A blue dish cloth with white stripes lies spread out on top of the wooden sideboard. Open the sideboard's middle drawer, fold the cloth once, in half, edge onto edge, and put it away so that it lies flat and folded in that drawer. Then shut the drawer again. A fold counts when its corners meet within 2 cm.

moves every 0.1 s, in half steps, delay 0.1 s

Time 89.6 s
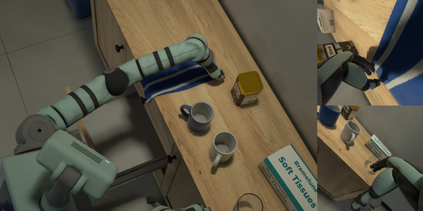C565 R540813310500600500591500541081t513490603i518589604m503590605e535776228 L575846452536575556444469577020t513477605i517445605m504444605e482815419

L494498498
L494480498i501498501
L490460497498498499500t500502500i501495501m500497500
L475454495492488498500t500508500i500491500m500492500
L457460496484476497500t500510500i500491500m500491500
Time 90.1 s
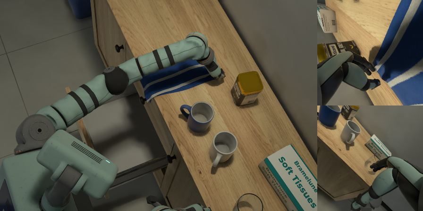C565 R541813311500600500591500541081t513490603i518589604m503590605e535776228 L574842452535575556444470577021t513477605i518444606m504444605e481814419

L444476498476466497500t500508500m500493500
L436488498470458497500
L432492497468456497500
L432494497468456497500
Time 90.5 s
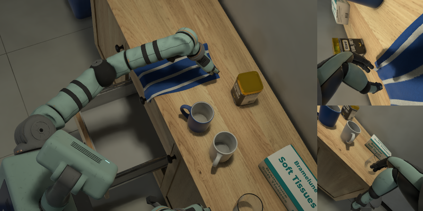C565 R540813311500600500591500541081t513490603i518589604m503590605e535776228 L563837451524583550425483564039t512486605i518435606m504435605e470818429

L432494499468456497500
L432492499468456497500e437500531
L434492499468456497500
L437494500470460497500
